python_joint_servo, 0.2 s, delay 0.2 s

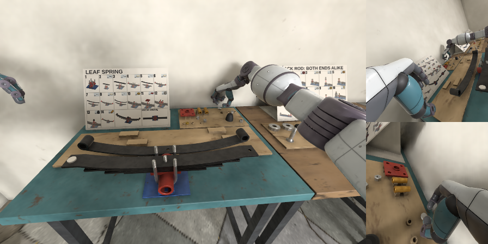R joints 122 28 -70 35 100 -66 -45, 1054 -293 36, 4 4 -100, 70 71 6, 10, tips 24 37 133, 26 80 136, 9 54 93. L joints -15 89 70 103 132 -57 -31, 654 465 235, 22 -40 -89, -70 57 -43, 56, tips 21 -19 153, 30 -96 155, 5 -96 155. Torso joints 278. Base. Head -4 31. Camera 268 -6 400, 85 -6 -52, -7 -100 0
right.servo_j([2.122, 0.485, -1.223, 0.603, 1.753, -1.156, -0.783])
right.gripper.move(0.010)
right.move_thumb(0.024, 0.037, 0.133)
right.move_index(0.026, 0.080, 0.136)
right.move_middle(0.009, 0.054, 0.093)
left.servo_j([-0.264, 1.546, 1.222, 1.802, 2.300, -0.996, -0.543])
left.gripper.move(0.056)
left.move_thumb(0.021, -0.019, 0.153)
left.move_index(0.030, -0.096, 0.155)
left.move_middle(0.005, -0.096, 0.155)
torso.move(0.278)
base.move(0.000, 0.000, 0.000)
head.move(-0.070, 0.542)

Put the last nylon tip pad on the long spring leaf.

right.servo_j([2.107, 0.479, -1.217, 0.594, 1.750, -1.146, -0.794])
right.move_index(0.026, 0.081, 0.136)
left.move_thumb(0.021, -0.020, 0.153)
